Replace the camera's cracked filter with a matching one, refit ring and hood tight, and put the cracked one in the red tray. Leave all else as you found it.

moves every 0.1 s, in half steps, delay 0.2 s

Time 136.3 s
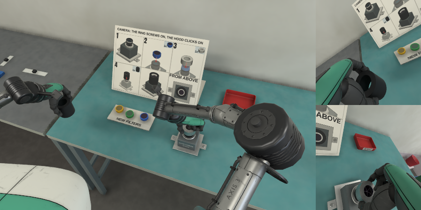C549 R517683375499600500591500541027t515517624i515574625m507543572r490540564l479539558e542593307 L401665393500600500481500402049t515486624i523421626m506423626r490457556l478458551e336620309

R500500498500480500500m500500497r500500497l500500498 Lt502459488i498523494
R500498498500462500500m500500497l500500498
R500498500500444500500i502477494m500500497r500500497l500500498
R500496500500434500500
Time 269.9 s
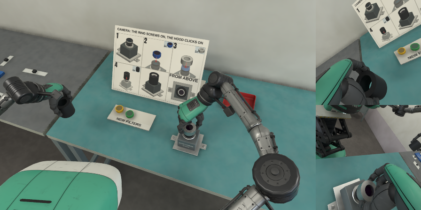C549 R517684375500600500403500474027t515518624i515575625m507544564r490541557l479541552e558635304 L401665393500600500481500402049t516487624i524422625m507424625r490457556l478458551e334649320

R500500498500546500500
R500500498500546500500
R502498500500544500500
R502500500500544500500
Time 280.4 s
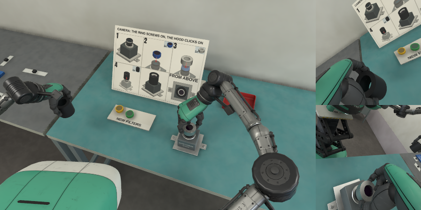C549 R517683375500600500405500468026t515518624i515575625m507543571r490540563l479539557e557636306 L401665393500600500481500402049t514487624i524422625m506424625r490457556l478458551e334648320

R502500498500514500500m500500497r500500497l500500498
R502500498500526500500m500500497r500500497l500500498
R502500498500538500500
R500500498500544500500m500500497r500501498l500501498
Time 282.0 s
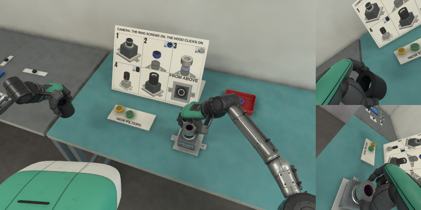C549 R517683375500600500423500564027t516518624i516575625m507545563r490542556l478541551e569643284 L401665393500600500481500402049t514487624i524422625m506424625r490457556l478458551e334648320

R502500498500544498500
R502500498500546500500
R502500498500546500500
R502500498500544500500
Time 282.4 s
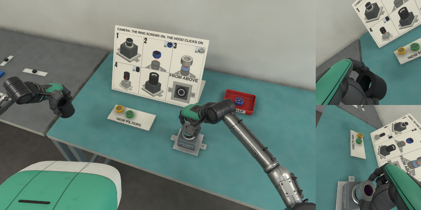C549 R517683375500600500446500584026t516519624i516576625m507545563r490542556l478541551e570646281 L401665394500600500481500402049t515487624i524422625m506424625r490457556l478458551e334649320

R502498498500544498500
R502500498500544498500
R500500498500546498500
R500500498498546500500
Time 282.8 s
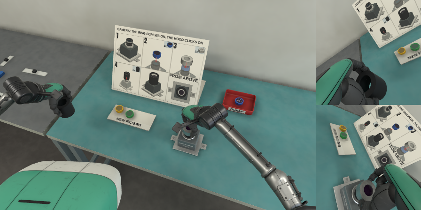C549 R517683375500600500474499597026t516519624i516576626m507545563r490542556l478541551e570645280 L401665394500600500481500402049t515487624i524422625m506424625r490457556l478458551e334649320

R502500498498546500500
R500500498500544500500
R500500498500544498500
R500500498500544498500
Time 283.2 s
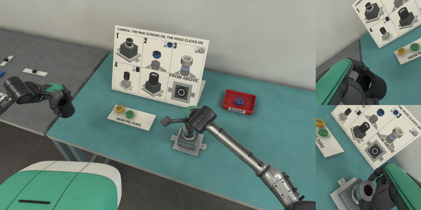C549 R517683375499600500506500600027t516519624i516575625m507545563r490542556l478541551e568640282 L401665394500600500481500402049t515487624i524422625m506424625r490457556l478458551e334649320

R500500498498546498500
R500500496498546500500e480464524
R500500496500544500500
R500500498500544500500
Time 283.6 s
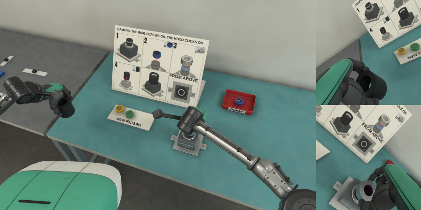C549 R517683375500600500536500593026t516519624i516576626m507545563r490542556l478541551e565632286 L401665394500600500481500402049t515487624i524422625m506424625r490457556l478458551e334649320

R500500498498544500500
R500500498498546500500
R500500498500546498500
R500500498500544498500
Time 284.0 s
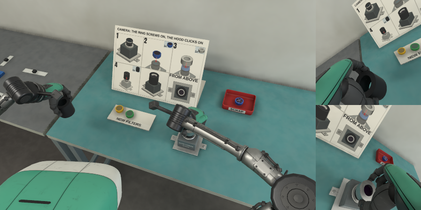C549 R517683375499600500563500578026t516519624i516576625m507545563r490542556l478541551e559625292 L401665393500600500481500402049t515487624i524422625m506424625r490457556l478458551e334649320

R500500498498544500500
R502500498498544500500
R500500496500544500500
R500500496500544500500
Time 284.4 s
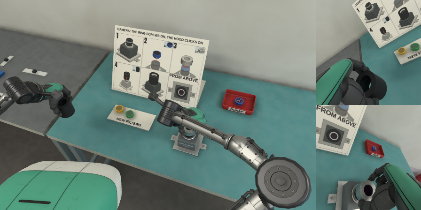C549 R517683375500600500584500555027t517519624i516575625m507545563r490542556l478541551e552619298 L401665393500600500481500402049t515487624i524422625m506424625r490457556l478458551e334649320

R500500498500546500500
R500500498500546500500
R500500498500544500500
R500500498498544500500
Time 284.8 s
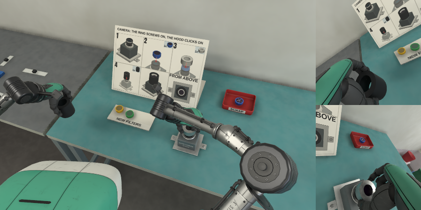C549 R517683375500600501596500526027t517519624i516575625m507545563r490542556l478541551e546616304 L401665393500600500481500402049t515487624i524422625m506424625r490457556l478458551e334649320

R500500498498544500500t499515497r500501499l500501500
R500500498500538500500
R500500498500530500500e488506517
R500500498500518500500
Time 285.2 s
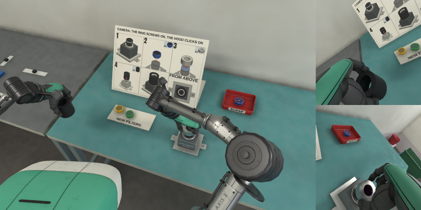C549 R517683375500600500600500497027t517519624i516575625m507545563r490543556l478542551e540614309 L401665394500600500481500402049t515487624i524422625m506424625r490457556l478458551e334649320

hold
hold
hold
hold
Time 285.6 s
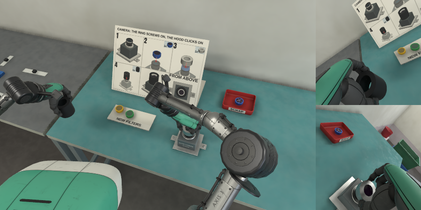C549 R517683375500600500599500489027t516518624i516575625m507545563r490543556l478542551e539615311 L401665393500600500481500402049t515487624i524422625m506424625r490457556l478458551e334649320

R500498498500500500500 Lt505458487
hold
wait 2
Rt500511498i501487498
Rt500504500i500496500
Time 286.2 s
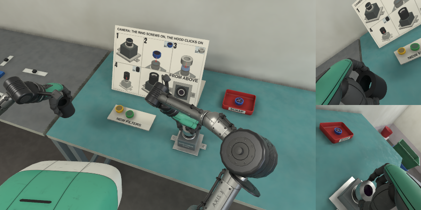C549 R517683375500600500599500488028t516517625i516576626m507545563r490543556l478542551e539615311 L401665393500600500481500402049t516487624i524422625m506424625r490457556l478458551e334649320

Rt500499500i500501500
Rt500499500i500501500
Rt500498500i500502500
Rt500498500i500502500
Rt500494500i500505500m500499502r500499501l500499501
Rt499491500i499508500m500499505r500499502l500500503
Rm500498507r500498506l500499504
R500500500t499496500m500499507r500499504l501498506
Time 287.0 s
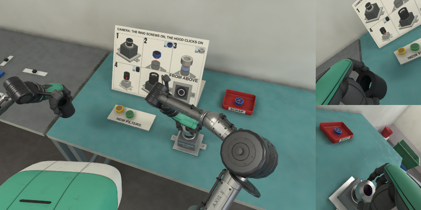C549 R517683375500600500599500489037t516511625i516582626m507544565r490542557l478542552e539615310 L401665393500600500481500402049t516487624i524422625m506424625r490457556l478458551e334649320

Rm500500506r500498504
Ri500501500r500498503l500499502
R500498500500498500500r500499503l500500502 Lt502458487
R500498498500482500500
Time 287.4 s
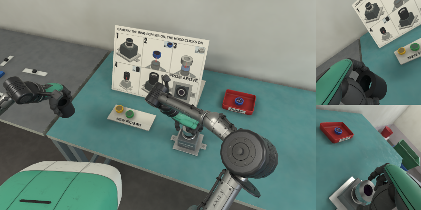C549 R517683375500600500599500489043t515507625i515586626m507543573r490540562l478540558e539615311 L401665393500600500481500402049t516487624i524422625m506424625r490457556l478458551e334649320

R502500498500464500500m500500501r500500502
R502500498500444502500r500500502l501499501
R502500498500428502500r500501501
R500500498500418500500r500501501
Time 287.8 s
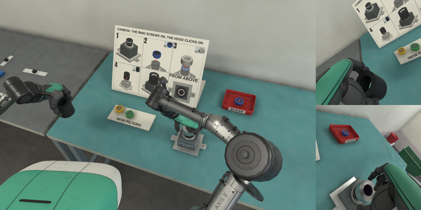C549 R517683375500600500599500511043t515507625i515586626m507543574r490539565l479540559e543616307 L401665393500600500481500402049t515487624i524422625m506424625r490457556l478458551e334649320

R500500498500414500500
R500500498500416500500
R500498500502416500500
R500500500502416500500
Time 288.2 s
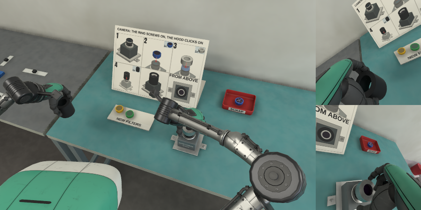C549 R517683374500600499577501564043t515507625i515586626m507543574r490540566l479539560e555621296 L401665393500600500481500402049t515487624i524422625m506424625r490457556l478458551e334649320

R500500500500416500500
R500500498500416500500
R500500500500416500500
R500500500500416502500
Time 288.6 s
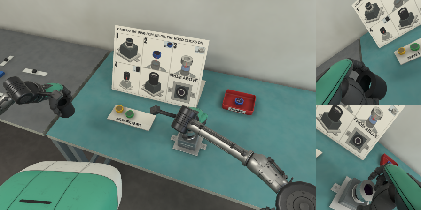C549 R517683375500600499529500596043t515507625i515586626m507543574r490540566l479539560e565634285 L401665393500600500481500402049t515487624i524422625m506424625r490457556l478458551e334649320

R502500500500416500500
R502500500500414500500
R502500500500414500500
R502500500500414502500
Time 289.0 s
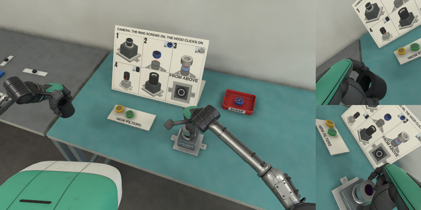C549 R517683375500600499471501596043t515507625i515586626m507543574r490540566l479539560e569644281 L401665393500600500481500402049t515487624i524422625m506424625r490457556l478458551e334649320

R500500500500416502500e496496521
R500500500500416500500
R500500500500414500500
R500500500500414500500
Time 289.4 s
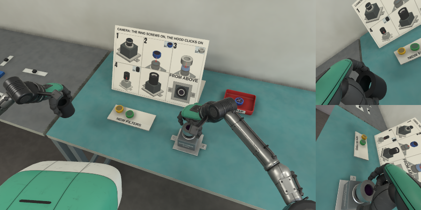C549 R517684375500600499423501564043t515507625i515586626m507543574r490540566l479539560e569644285 L401665393500600500481500402049t515487624i524422625m506424625r490457556l478458551e334649320

R498500498500418502500
R498498498500432502500
R500498500500448500500
R502498500500472500500
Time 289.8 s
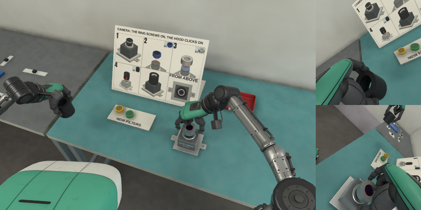C549 R517683374500600500401500515043t515507625i515586626m507543574r490540566l479539560e564638295 L401665394500600500481500402049t515487624i524422625m506424625r490457556l478458551e334649320

hold
R500500498500498500500
hold
hold
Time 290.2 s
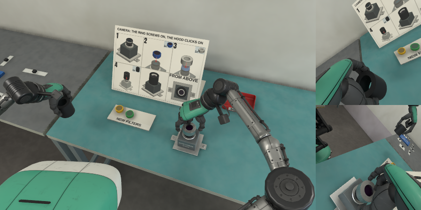C549 R517683375500600500400500502043t515507625i515586626m507543574r490540566l479539560e562637298 L401665393500600500481500402049t515487624i524422625m506424625r490457556l478458551e334649320

Rt500504500i500497500
hold
Ri500497500
Rt500503500i500496500
Rt500503500
Rt500503500i500496500
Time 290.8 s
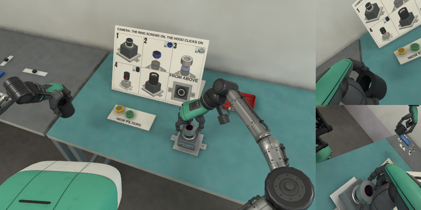C549 R517683374500600500400500502038t515510625i515583626m507543574r490540566l479539560e562637298 L401665393500600500481500402049t515487624i524422625m506424625r490457556l478458551e334649320

Rt500503500i500495500
Rt500503500i500495500
Rt500504500i500494500
Rt500504500i500499500
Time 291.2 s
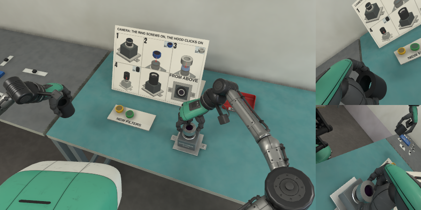C549 R517683375500600500400500502032t515514625i515578626m507543574r490540566l479539560e562637298 L401665393500600500481500402049t515487624i524422625m506424625r490457556l478458551e334649320

Rt500504500
Ri500494499
Rt500509499i501487498m500500497r500500498l500500498
Rt501514497i502482496r500500497
Rt501515497i502482496m500500497l501500497
Rt501516497i502482496m500500497r500500497
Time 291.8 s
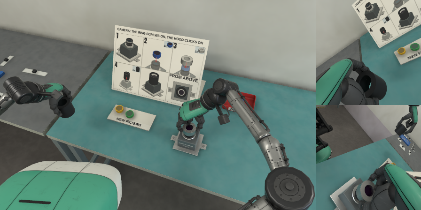C549 R517683375500600500400500502027t515517625i515575626m507544573r490540565l479539559e562637298 L401665393500600500481500402049t515487624i524422625m506424625r490457556l478458551e334649320

Rm500500497r500500497l501501497
Rm500500497r500500497
Rm500500497r500500497l500500498
R502498500500502500500m500500497r500500497l500500498
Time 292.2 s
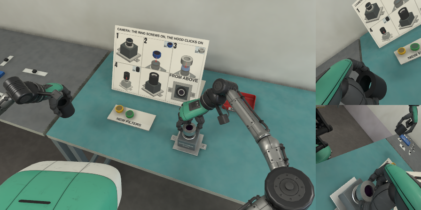C549 R516683375500600500400500502027t515517624i515575625m507544568r491540561l480540555e562637298 L401665393500600500481500402049t515487624i524422625m506424625r490457556l478458551e334649320

R502498500500508500500
R502498500500516500500m500500497r499501498l500501498
R502498500500526500500
R502498500502534500500
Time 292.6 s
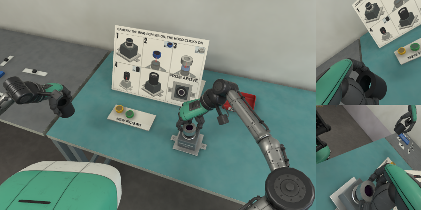C549 R516683375500600499400500507027t515518624i515575625m507544565r490540558l479540553e563638297 L401665393500600500481500402049t515487624i524422625m506424625r490457556l478458551e334649320

R500498500502540500500m500501499r500501499l500501499
R500498500500540500500
R502498500500540500500
R502500500500540500500r500501499l500501499
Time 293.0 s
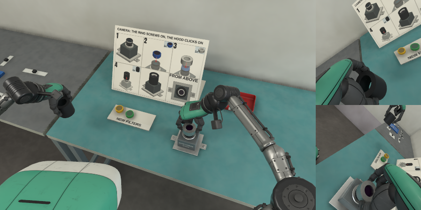C549 R516683375500600500405500531027t515518624i515575625m507544563r490541557l478541552e566640291 L401665393500600500481500402049t515487624i524422625m506424625r490457556l478458551e334649320

R502500500502540500500
R502500500500540500500
R502498498500540500500
R502498498500540500500
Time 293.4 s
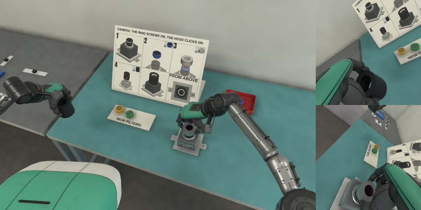C549 R516684375500600500417500556027t515518624i515575625m507545563r490542556l478542551e568642286 L401665393500600500481500402049t515487624i524422625m506424625r490457556l478458551e334649320

R504498498502540500500
R504500500500540500500
R504498500500540500500
R502498500500540500500
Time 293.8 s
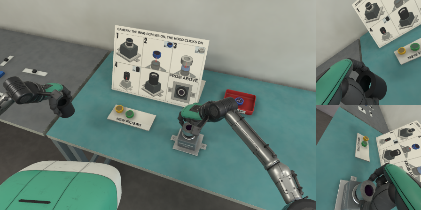C549 R517683375499600500435500576027t515518624i515575625m507545563r490542556l478542551e569645282 L401665393500600500481500402049t515487624i524422625m506424625r490457556l478458551e334649320

R502498498500540498500
R502498498500540498500
R502498498500538500500
R502498498500538500500
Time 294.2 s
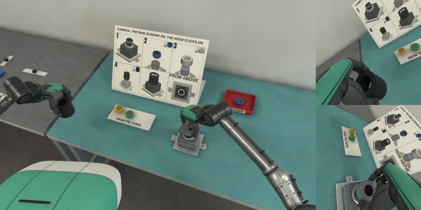C549 R517683375500600500459500591027t515518624i515575625m507545563r490542556l478542551e570645280 L401665394500600500481500402049t515487624i524422625m506424625r490457556l478458551e334649320

R502498498500540500500e498496502
R502496498500540498500
R502496498500540498500
R502496498500540498500
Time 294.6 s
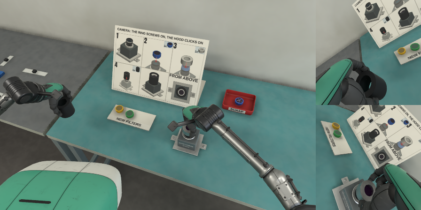C549 R517683375499600500484500599027t515518624i515575625m507545563r490542556l478542551e569644281 L401665393500600500481500402049t515487624i524422625m506424625r490457556l478458551e334649320

R502496496500540500500
R502498496500540500500
R502498496500540500500
R502498496498540498500
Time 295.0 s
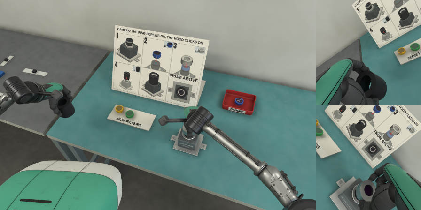C549 R517683375499600501512500599027t516518624i515575625m507545563r490542556l478542551e568639283 L401665394500600500481500402049t515487624i524422625m506424625r490457556l478458551e334649320

R502498496498540498500
R502498496500540498500
R502498496500538500500
R502498498500538500500e479470526
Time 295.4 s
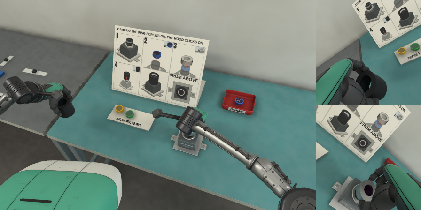C549 R517683375500600500538500592027t516518624i515575625m507545563r490542556l478542551e564631286 L401665394500600500481500402049t515487624i524422625m506424625r490457556l478458551e334649320

R502498498498540500500
R500498496498540498500
R500498496498540498500
R500498496500540500500
